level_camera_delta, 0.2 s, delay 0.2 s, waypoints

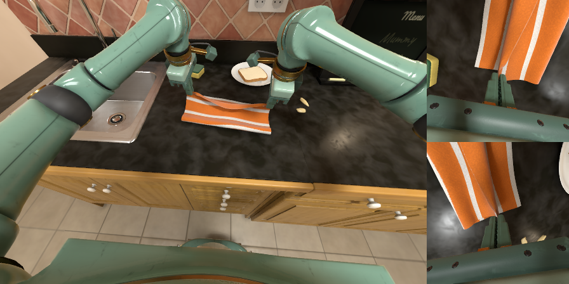R 183 312 372, 6 97 22, 22 -23 95, 2. L -82 310 438, 6 97 22, -24 22 -95, 2. Camera 382, 0 82 58, 100 0 0

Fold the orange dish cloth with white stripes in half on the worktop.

R508533545502500500499 L509533545503500499499
